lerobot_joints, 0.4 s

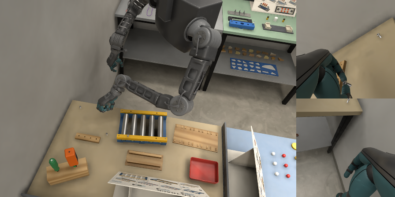R joints -17 48 -27 129 22 -79 46, 270 -231 84, -43 0 -90, 90 -1 -43, 23, tips 15 20 124, 15 73 126, 6 43 74, -10 40 66. L joints 30 25 -71 98 -9 -76 60, 493 67 85, 15 25 -96, -98 15 -11, 1, tips 17 -34 107, 19 -56 108, 7 -44 71, -10 -40 63. Torso joints 560. Base. Camera 738 851 1211, -36 -52 -78, -86 50 6
{"right_j1.pos": -17.2, "right_j2.pos": 48.4, "right_j3.pos": -26.7, "right_j4.pos": 129.1, "right_j5.pos": 22.1, "right_j6.pos": -78.7, "right_j7.pos": 46.2, "right_grip.pos": 24, "right_thumb_x.pos": 14.8, "right_thumb_y.pos": 20.3, "right_thumb_z.pos": 124.3, "right_index_x.pos": 15.4, "right_index_y.pos": 73.2, "right_index_z.pos": 125.6, "right_middle_x.pos": 6.2, "right_middle_y.pos": 43.4, "right_middle_z.pos": 74.5, "right_ring_x.pos": -9.8, "right_ring_y.pos": 40.4, "right_ring_z.pos": 65.7, "left_j1.pos": 29.9, "left_j2.pos": 24.5, "left_j3.pos": -70.7, "left_j4.pos": 97.7, "left_j5.pos": -9.2, "left_j6.pos": -76.2, "left_j7.pos": 59.6, "left_grip.pos": 1, "left_thumb_x.pos": 17.2, "left_thumb_y.pos": -33.7, "left_thumb_z.pos": 106.6, "left_index_x.pos": 18.5, "left_index_y.pos": -56.3, "left_index_z.pos": 107.9, "left_middle_x.pos": 6.7, "left_middle_y.pos": -43.7, "left_middle_z.pos": 71.3, "left_ring_x.pos": -9.8, "left_ring_y.pos": -40.2, "left_ring_z.pos": 63.3, "t1.pos": 560.4, "forward.pos": 0.0, "left.pos": 0.0, "turn_left.pos": 0.0}

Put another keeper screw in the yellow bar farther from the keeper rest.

{"right_j1.pos": -17.2, "right_j2.pos": 48.4, "right_j3.pos": -26.7, "right_j4.pos": 129.3, "right_j5.pos": 22.0, "right_j6.pos": -78.9, "right_j7.pos": 46.3, "right_grip.pos": 24, "right_thumb_x.pos": 14.9, "right_thumb_y.pos": 20.3, "right_thumb_z.pos": 124.3, "right_index_x.pos": 15.3, "right_index_y.pos": 72.9, "right_index_z.pos": 125.6, "right_middle_x.pos": 6.1, "right_middle_y.pos": 43.5, "right_middle_z.pos": 74.6, "right_ring_x.pos": -9.8, "right_ring_y.pos": 40.4, "right_ring_z.pos": 65.6, "left_j1.pos": 21.2, "left_j2.pos": 36.7, "left_j3.pos": -73.8, "left_j4.pos": 116.9, "left_j5.pos": -15.4, "left_j6.pos": -83.0, "left_j7.pos": 64.4, "left_grip.pos": 0, "left_thumb_x.pos": 17.2, "left_thumb_y.pos": -35.1, "left_thumb_z.pos": 106.0, "left_index_x.pos": 18.5, "left_index_y.pos": -54.9, "left_index_z.pos": 107.3, "left_middle_x.pos": 6.6, "left_middle_y.pos": -43.6, "left_middle_z.pos": 72.0, "left_ring_x.pos": -9.8, "left_ring_y.pos": -40.2, "left_ring_z.pos": 63.2, "t1.pos": 559.6, "forward.pos": 0.1, "left.pos": 0.1, "turn_left.pos": 0.0}
